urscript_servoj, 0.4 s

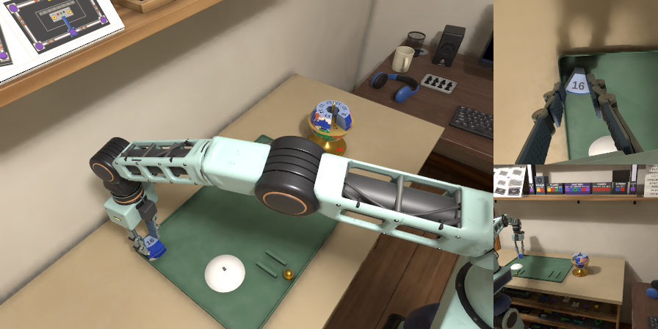R joints -23 78 -14 32 14 70 3, 694 234 60, 2 0 -100, 22 -98 0, 35. Torso joints 429. Base. Camera 198 425 791, 45 -53 -72, -78 -63 -3
servoj([-0.4062, 1.3638, -0.2447, 0.5637, 0.2521, 1.2148, 0.0520])
rq_move(190)
set_torso([0.429])
set_base([0.000, 0.000, 0.0000])

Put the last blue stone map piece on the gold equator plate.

servoj([-0.4076, 1.3085, -0.2444, 0.6266, 0.2485, 1.2085, 0.0401])
rq_move(206)
set_base([0.000, 0.000, 0.0005])
